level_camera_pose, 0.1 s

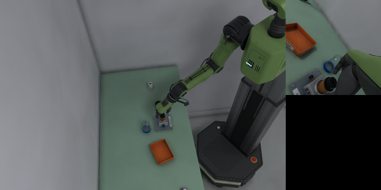R 20 1375 842, -7 99 13, -87 0 -49, 34, tips 15 13 124, 15 81 125, 7 43 74, -10 40 66. Camera 1478, -6 81 59, 100 7 0
R505844461493599513413500451034t500500500i500500500m500500500r500500500

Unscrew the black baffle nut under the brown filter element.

R505844461497600506408500462033i500501500
